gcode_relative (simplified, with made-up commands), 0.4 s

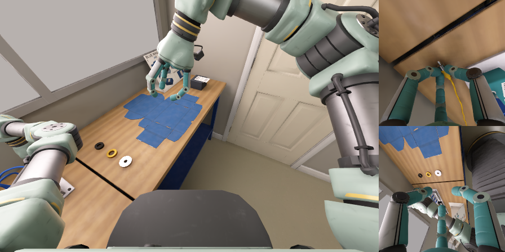R 441 79 379, -3 42 -91, -96 -26 -9, 45, tips 0 -30 146, 27 16 146, -26 15 147. L 413 677 18, 1 2 -100, -47 -88 -2, 6, tips 0 14 145, 5 -8 143, -5 -8 142. Base. Head 0 46. Camera 107 3 577, 69 0 -72, 0 -100 0

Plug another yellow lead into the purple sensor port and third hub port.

T1 G91 G1 X0.0 Y0.0 Z0.0 A0.0 B0.0 C0.0 S45.1
T2 G91 G1 X-0.1 Y-1.0 Z0.1 A-0.5 B0.3 C0.1 S12.9
T2 M100 (thumb) 0.0 16.3 6.0
T2 M100 (index) 15.0 -12.3 8.4
T2 M100 (middle) -13.7 -12.4 8.2
